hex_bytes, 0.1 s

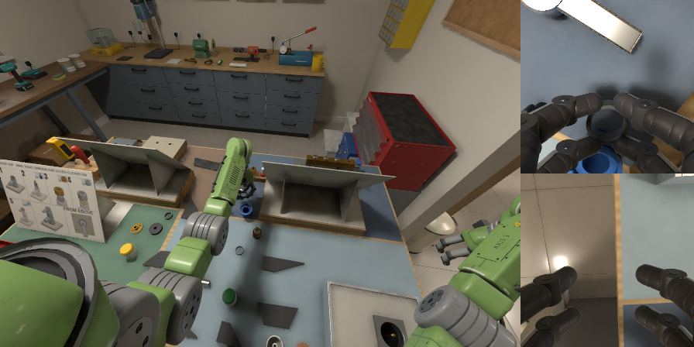R 585 596 208, 0 100 0, -98 0 19, 44, tips 18 -30 146, 18 30 147, -18 30 147, -18 -30 147. L -76 695 521, 0 100 -2, 94 1 34, 8, tips 19 12 145, 18 -12 145, -18 -12 144, -18 13 145. Base. Head 11 47. Camera 767, 0 73 68, 100 0 0

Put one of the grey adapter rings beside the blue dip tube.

800800800800800800A508008008008008008008008008008008008008068018A4800800800FFF800800800800800800800800800800800800800800800800800
